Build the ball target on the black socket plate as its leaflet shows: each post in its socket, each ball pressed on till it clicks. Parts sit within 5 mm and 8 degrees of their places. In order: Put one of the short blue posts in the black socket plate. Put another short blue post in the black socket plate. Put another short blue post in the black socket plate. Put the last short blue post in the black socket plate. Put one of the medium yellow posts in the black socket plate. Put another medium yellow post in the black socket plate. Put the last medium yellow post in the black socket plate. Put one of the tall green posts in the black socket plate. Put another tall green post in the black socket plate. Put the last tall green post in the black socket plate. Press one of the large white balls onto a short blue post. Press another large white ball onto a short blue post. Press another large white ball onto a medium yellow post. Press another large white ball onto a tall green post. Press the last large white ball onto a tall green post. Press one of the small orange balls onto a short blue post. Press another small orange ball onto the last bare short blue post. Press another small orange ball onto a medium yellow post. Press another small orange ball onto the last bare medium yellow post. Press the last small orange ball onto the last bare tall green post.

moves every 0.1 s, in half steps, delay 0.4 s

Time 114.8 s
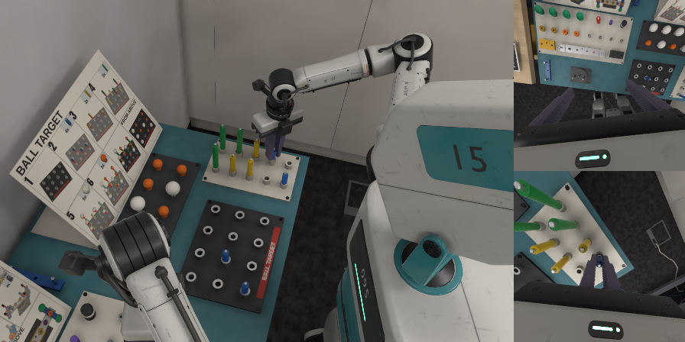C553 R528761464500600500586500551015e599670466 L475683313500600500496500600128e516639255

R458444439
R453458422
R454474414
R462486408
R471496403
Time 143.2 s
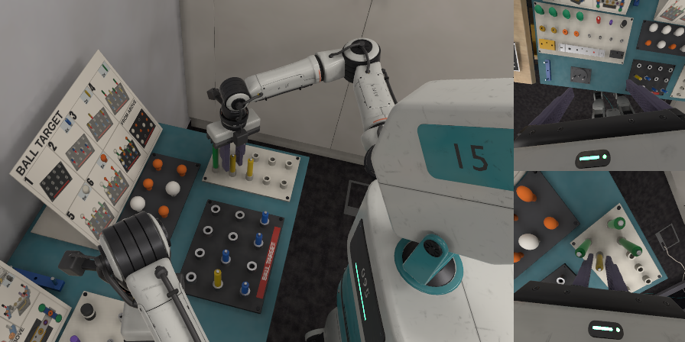C553 R500760453500600500586500552030e572678469 L475683313500600500496500600128e516639255

R500492500
R500480500
R498468491
R494456479
R485454453
R481460428
R477472411
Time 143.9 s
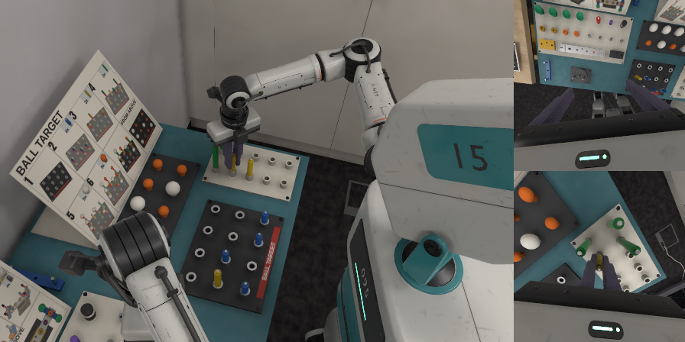C553 R500757453500600500586500552015e572677469 L475683313500600500496500600128e516639255

R474478400
R473484396e424522482
R472490394e418520474
R470494396e414518466
R472498394e413520459
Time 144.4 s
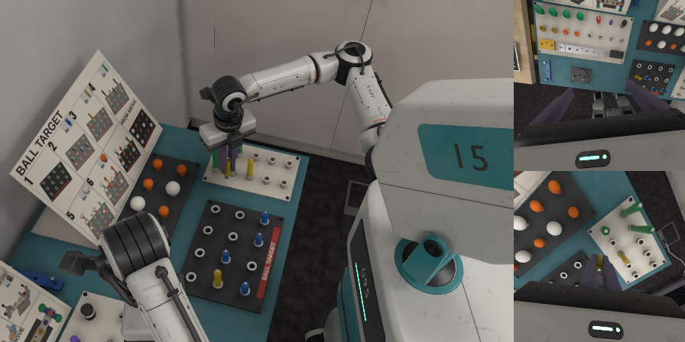C553 R496748438500600500586500552015e565680468 L475683313500600500496500600128e516639255

R473502399e421524456
R475506405e428524452
R479514417e441520455
R483522434e453516461
R488524456
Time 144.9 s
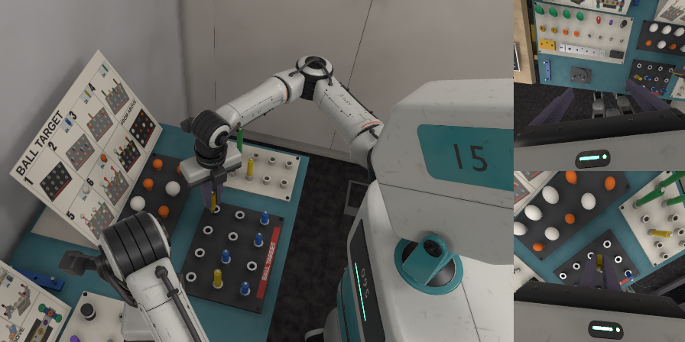C553 R487745407500600501586500552015e537688458 L475683313500600500496500600128e516639255

R495524481
R499522496
R500514500
R500506500
R500502500
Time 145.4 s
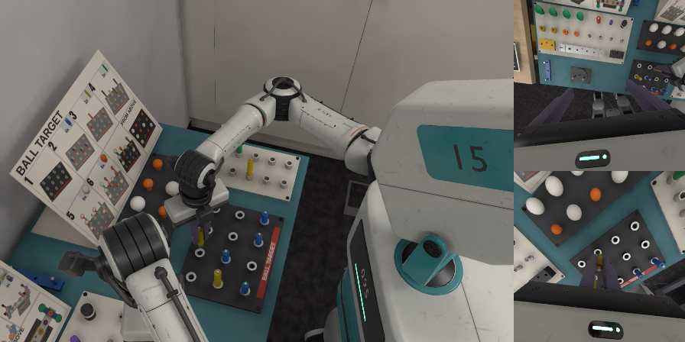C553 R482750389500600500586500552015e526692449 L475683313500600500496500600128e516639255

hold
hold
hold
R498504501
R498508501
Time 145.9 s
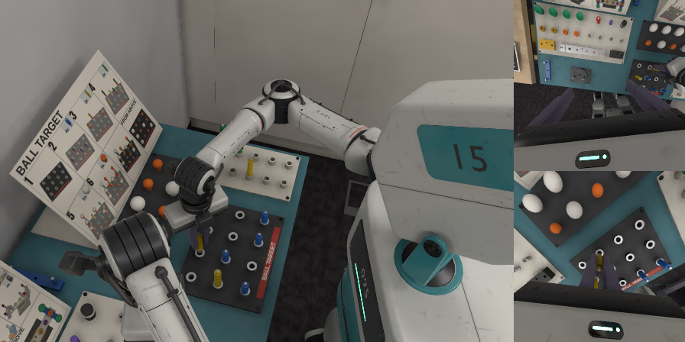C553 R482753389500600500586500552015e527693449 L475683313500600500496500600128e516639255

R498510501
R500510500
R500510500
R501508502
R501508502
R500510500
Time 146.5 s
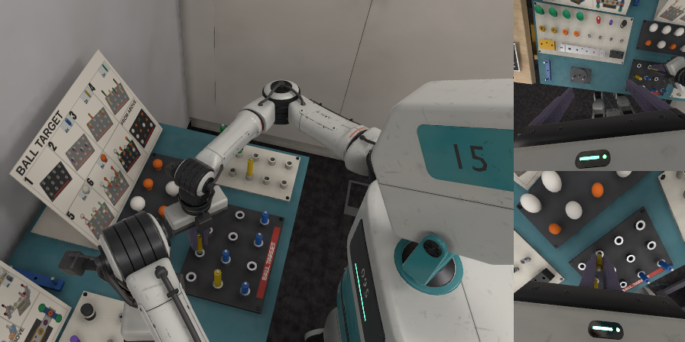C553 R482755389500600500586500552015e527693449 L475683313500600500496500600128e516639255

R500510500
R500508500
R500508500
R500510500
R500510500
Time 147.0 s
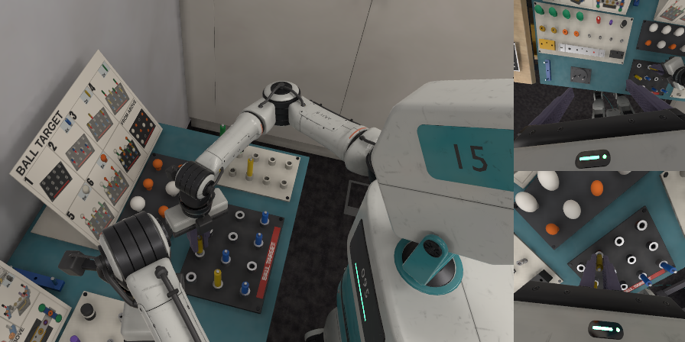C553 R482757389500600500586500552015e527694449 L475683313500600500496500600128e516639255

R500508500
R500506500
hold
hold
R500500500
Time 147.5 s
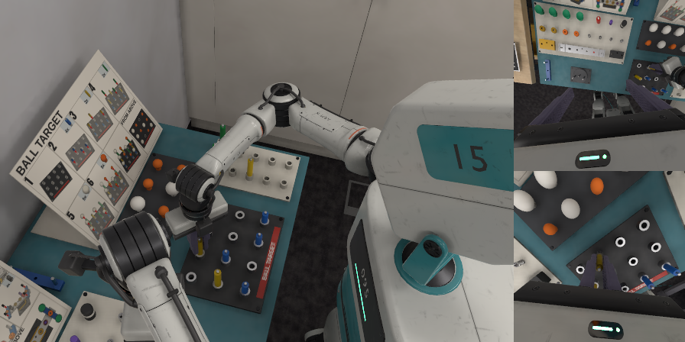C553 R482760389500600500586500552015e527695449 L475683313500600500496500600128e516639255

hold
hold
hold
R500500500500500500515
hold
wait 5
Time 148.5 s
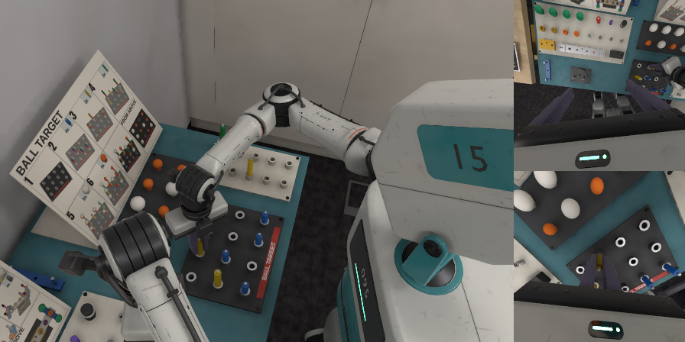C553 R482760389500600500586500552027e527695449 L475683313500600500496500600128e516639255

R500492500
R500482500
R500466500
R500448500
R501432502
R503424507
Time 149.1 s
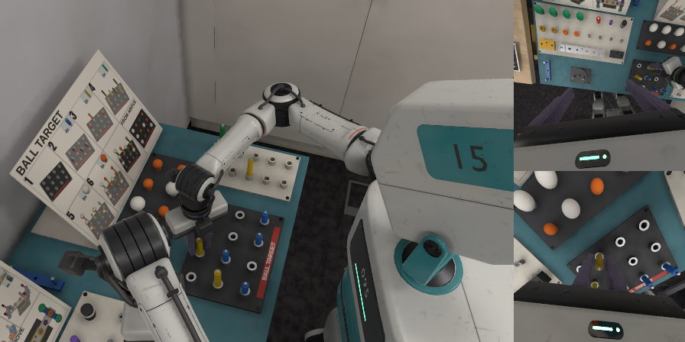C553 R482759389500600500586500552030e527695449 L475683313500600500496500600128e516639255

R516436533
R531460565
R538478582
R540488586
R543492586
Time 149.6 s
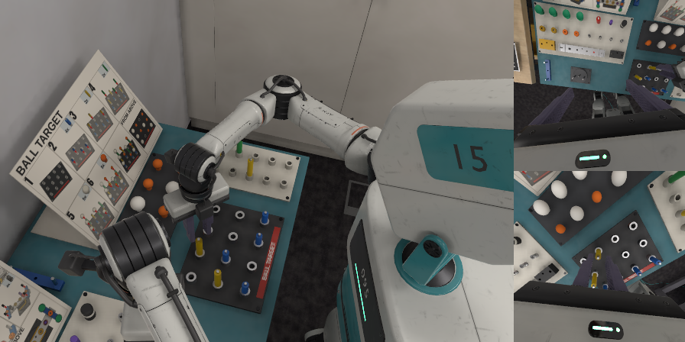C553 R484741392499600500586500552030e528688451 L475683312500600500496500600128e516639255

R542494587
R542498587
R542500587
R542502587
R540504586502500499500
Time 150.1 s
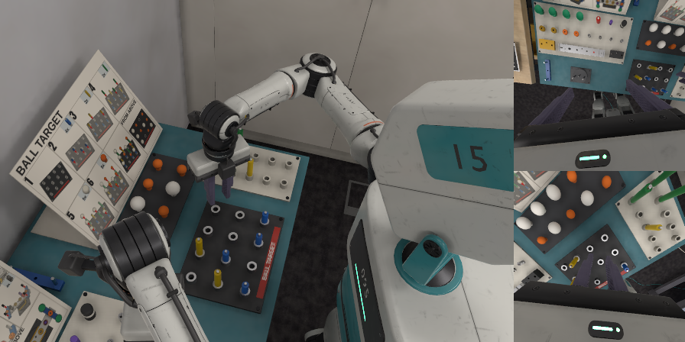C553 R494737413499600500586501552030e546684462 L475683313500600500496500600128e516639255

R538508582
R537514578
R530520563
R523524548
R513526528
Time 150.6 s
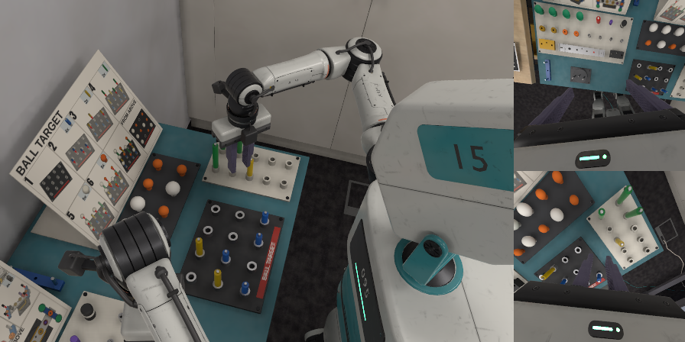C553 R505737437500600500585500552030e571677469 L475683313500600500496500600128e516639255

R504524512
R501518502
R500510500
hold
hold
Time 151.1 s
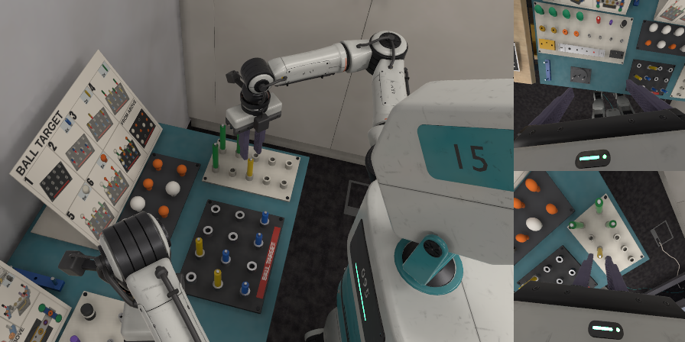C553 R512744450500600500586500552030e584672469 L475683313500600500496500600128e516639255

R502512499e498510501
R500528497e496510501
R499542498
R501552502
R500548500
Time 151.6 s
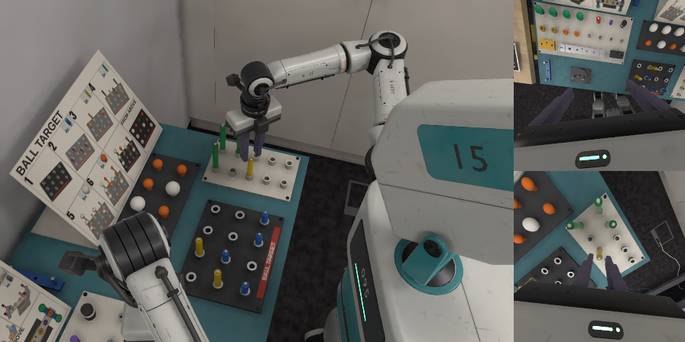C553 R512746450500600500586500552030e584672469 L475683313500600500496500600128e516639255

R500538500
R500524500
R500514500
hold
hold
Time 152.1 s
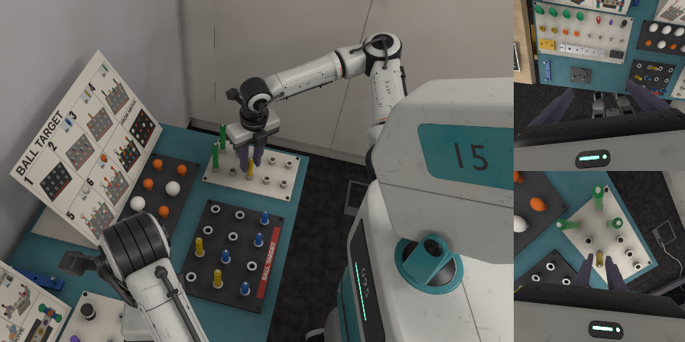C553 R512759450500600500586500552030e582673469 L475683313500600500496500600128e516639255

hold
R500500500500500500470
hold
hold
hold
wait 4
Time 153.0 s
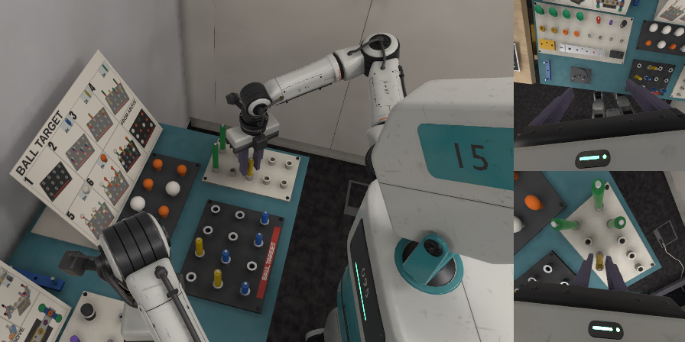C553 R512760450500600500586500552026e582673469 L475683313500600500496500600128e516639255

R500494500
R500484500
R500468500
R499454496
R497452477
R492462448
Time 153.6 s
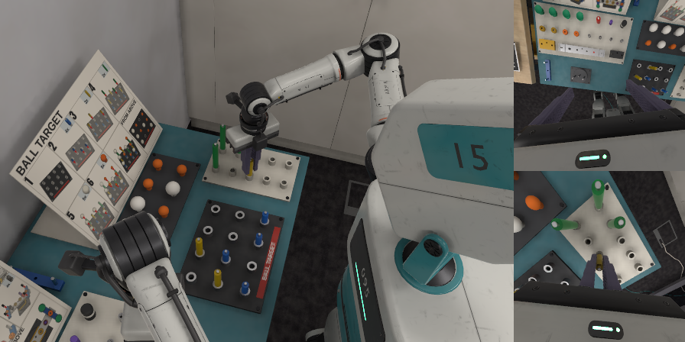C553 R512760450500600500586500552015e582673469 L475683313500600500496500600128e516639255

R487474426
R485484414
R486494412
R486500416
R488508428
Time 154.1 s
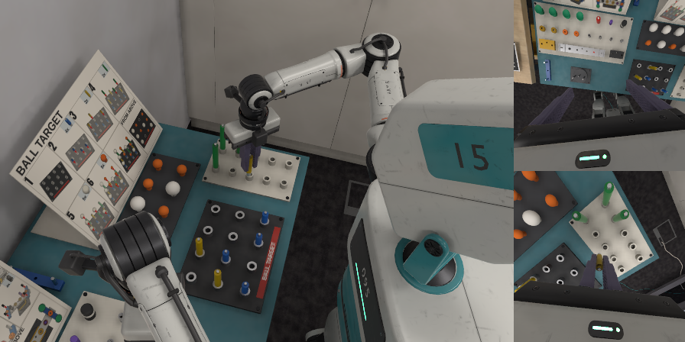C553 R511749442500600500586500552015e582673469 L475683313500600500496500600128e516639255

R491514441
R493518459
R496520483
R499518496
R500512500
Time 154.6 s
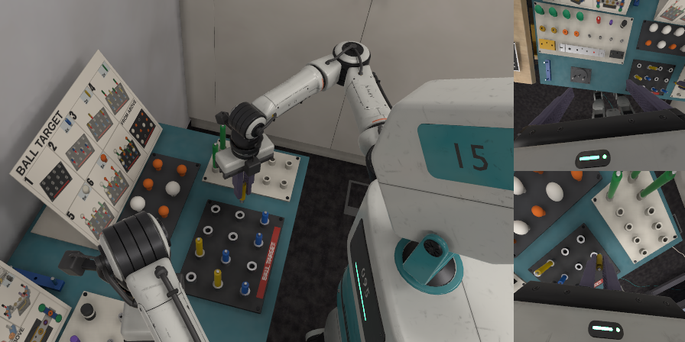C553 R507748420500600501586500552015e566679468 L475683313500600500496500600128e516639255

R500506500
hold
hold
hold
R500502500
